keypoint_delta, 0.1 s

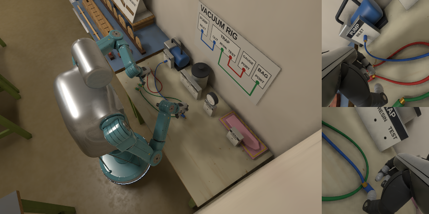R 64 1152 598, 13 98 -14, 73 0 68, 14, tips 17 26 106, 18 67 107, 6 43 74. L -176 1115 870, -15 98 12, -61 0 -79, 14, tips 17 -26 107, 17 -68 108, 6 -43 74. Base. Camera 1179, -5 87 49, 100 6 0

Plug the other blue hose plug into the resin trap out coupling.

R502505498496501500502501506t500500500i500500499m500500499 L500500500503500503497500496t500500500i500500500
